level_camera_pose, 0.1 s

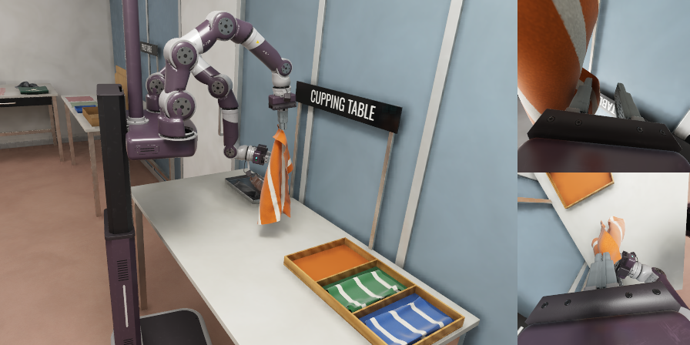R 116 375 1488, 11 99 6, -93 12 -34, 2. L 133 547 1580, 98 10 -15, 15 0 99, 42. Base. Camera 885, 2 36 93, 100 -6 0
R529594622511599506407512466002 L533637645598510485515500599042 B500500500

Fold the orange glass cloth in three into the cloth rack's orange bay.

R529594622511599506407512466000 L533637645598510485515500599028
